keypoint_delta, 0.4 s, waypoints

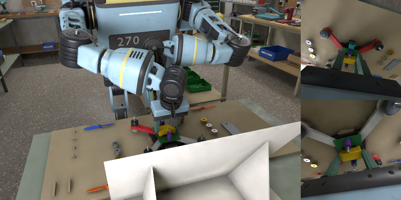R 36 459 694, -9 94 33, -96 0 -27, 59. L 13 420 769, 7 97 -25, 96 0 27, 35. Base. Camera 525, -2 45 89, 100 4 0

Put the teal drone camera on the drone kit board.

R500507499489500496511500503 L501553495500501500499500500 B500500500
